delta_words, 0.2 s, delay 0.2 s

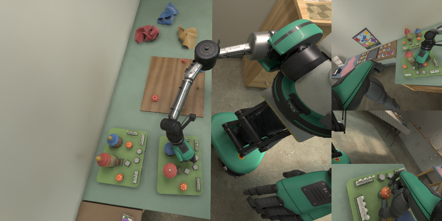R 69 751 92, -2 100 0, 59 1 -81, 25, tips 17 19 107, 17 75 107, 7 43 73, -10 41 63, -21 40 57. L 247 436 -27, 0 100 0, 92 0 39, 96, tips 15 12 123, 21 -106 124, 4 -106 125, -13 -107 122, -28 -104 102. Base. Camera 797, -3 92 39, 100 3 0

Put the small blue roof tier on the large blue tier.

R right 7 up 34 away 28 cw 4 open 3t500498500i500502500m500500501r500500501l500500501 L right 0 B500500500
